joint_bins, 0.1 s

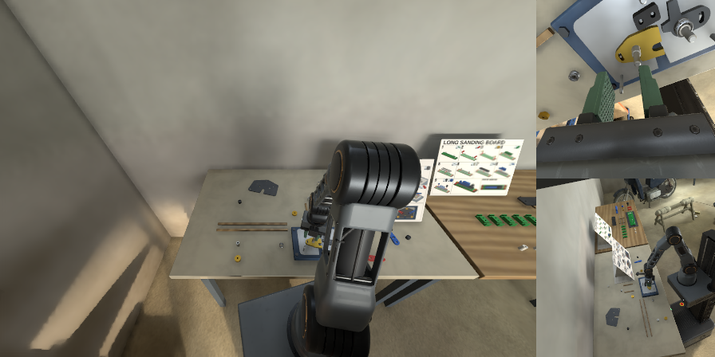R joints 23 17 137 0 26 11, 342 -120 959, -1 0 -100, -56 -83 0, 32. Torso joints 582. Base. Camera 20 145 1615, 71 -19 -68, -26 -97 0

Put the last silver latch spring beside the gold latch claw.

112 129 128 127 127 143 86 128 128 128 128
